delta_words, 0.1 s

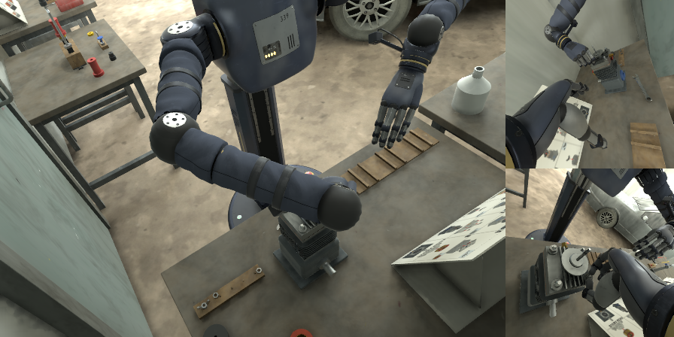R 53 693 473, 1 100 8, 9 -8 99, 2, tips 18 35 105, 18 59 107, 7 45 63, -10 43 56, -22 42 51. L 214 646 668, -14 98 -13, 50 18 85, 96, tips 15 14 122, 21 -109 123, 4 -109 124, -13 -109 121, -28 -107 100. Base. Camera 894, -12 74 66, 99 16 0

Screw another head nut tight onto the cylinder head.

R down 10 cw 2 close 2t503522487i505479486m500500500r500500500l500500500 L right 1 down 1 near 1 tipaway 0t500500500i500500500r500500500l500500499 B500500500
